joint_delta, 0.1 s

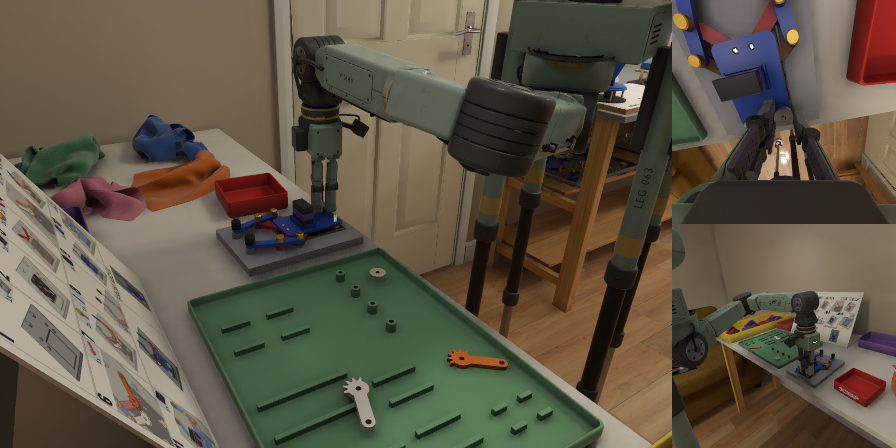R joints -13 100 81 123 76 92 101, 482 -303 53, 0 0 -100, -52 -85 0, 22. Torso joints 589. Camera 1118 265 436, -68 -57 -45, -64 76 1

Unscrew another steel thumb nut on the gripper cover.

R497532515498481475213491
